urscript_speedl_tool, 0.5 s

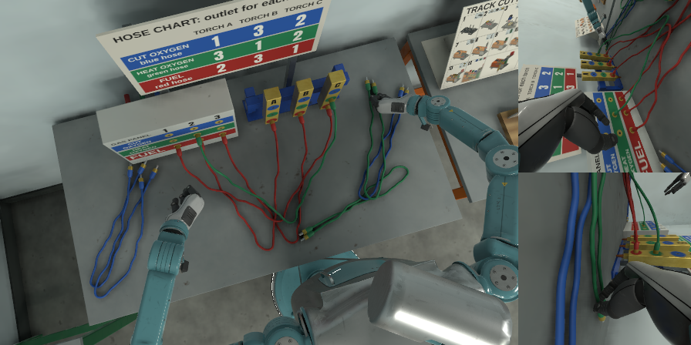R 416 1260 510, -18 71 68, -98 -5 -21, 0, tips 14 36 125, 16 55 126, 6 44 74. L -202 1018 130, -44 77 46, -72 0 -69, 10, tips 15 -29 124, 15 -64 126, 7 -43 74. Base. Camera 1274, 0 98 19, 100 0 0

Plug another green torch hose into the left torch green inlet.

speedl(in_tool([-0.007, 0.000, -0.008, 0.00, 0.00, 0.00]), a=5) # right
rq_move(255) # right
set_thumb([0.008, 0.062, -0.032]) # right
set_index([0.012, -0.059, -0.034]) # right
set_middle([0.000, 0.000, -0.008]) # right
speedl(in_tool([0.000, 0.000, 0.000, 0.00, 0.00, 0.00]), a=5) # left
rq_move(228) # left
set_thumb([0.000, 0.000, 0.000]) # left
set_index([0.000, 0.000, 0.000]) # left
set_middle([0.000, 0.000, 0.000]) # left
set_base([0.000, 0.000, 0.000])
